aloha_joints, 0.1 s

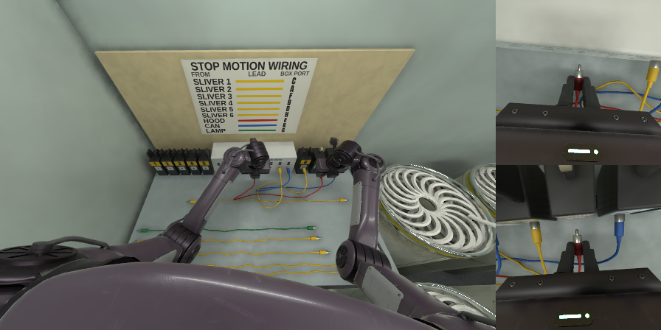R joints 28 3 12 74 -65 -86 42, 605 -236 68, 25 5 -97, 19 -98 -1, 13. L joints 21 -2 -20 86 -43 -94 73, 549 58 70, 26 6 -97, 19 -98 -1, 13. Torso joints 827. Base. Head 10 52. Camera 131 12 681, 60 11 -79, 17 -98 0
[0.366, -0.030, -0.342, 1.495, -0.743, -1.639, 1.272, 0.12, 0.486, 0.054, 0.208, 1.299, -1.137, -1.507, 0.737, 0.12, 0.827, 0.000, 0.000, 0.000, 0.175, 0.906]

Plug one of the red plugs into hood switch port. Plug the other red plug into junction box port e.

[0.386, -0.023, -0.349, 1.468, -0.735, -1.619, 1.270, 0.00, 0.498, 0.074, 0.180, 1.275, -1.111, -1.480, 0.736, 0.00, 0.827, 0.000, 0.000, -0.001, 0.175, 0.906]
